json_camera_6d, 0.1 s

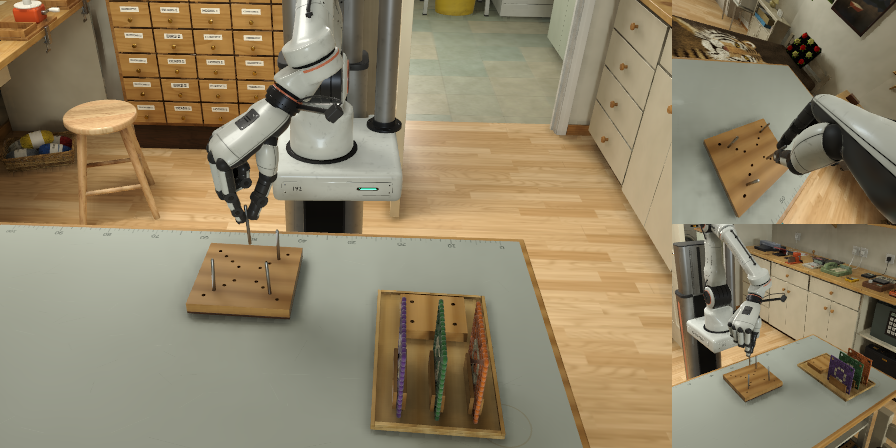R -158 -22 1152, -4 84 54, -89 21 -40, 0, tips 22 55 176, 23 77 179, 9 64 89, -15 60 80, -31 60 72. Base. Camera 772, 1 -83 -56
{"arm": {"position": [-0.158, -0.022, 1.152], "rotation": [0.452, 0.495, -0.742, -0.891, 0.212, -0.401], "gripper": 0.000, "thumb": [0.022, 0.055, 0.176], "index": [0.023, 0.077, 0.179], "middle": [0.009, 0.064, 0.089], "ring": [-0.015, 0.060, 0.080], "little": [-0.031, 0.060, 0.072]}, "base": [0.000, 0.000, 0.000]}

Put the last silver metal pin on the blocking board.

{"arm": {"position": [-0.187, -0.024, 1.172], "rotation": [0.449, 0.499, -0.741, -0.892, 0.203, -0.404], "gripper": 0.000, "thumb": [0.023, 0.064, 0.174], "index": [0.025, 0.068, 0.175], "middle": [0.009, 0.064, 0.090], "ring": [-0.015, 0.061, 0.079], "little": [-0.030, 0.060, 0.072]}, "base": [0.000, 0.000, 0.000]}
